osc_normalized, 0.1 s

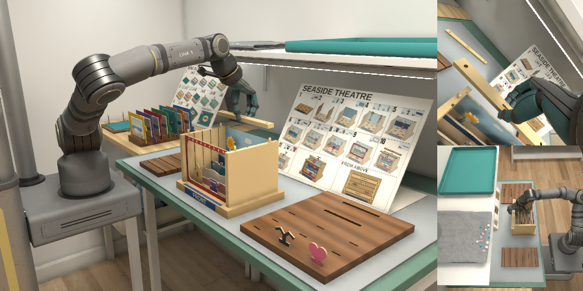R 467 -182 210, -4 -2 -100, 100 -4 -4, 15, tips 13 23 106, 17 51 104, 3 51 104. Base. Camera -195 -1004 445, 55 78 -29, 82 -58 -2

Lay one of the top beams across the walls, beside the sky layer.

[-0.030, -0.040, -0.006, -0.008, 0.008, 0.021, 0.99, 0.000, 0.000, 0.000, 0.000, 0.000, 0.000, 0.000, 0.000, 0.000, 0.000, 0.000, 0.000]
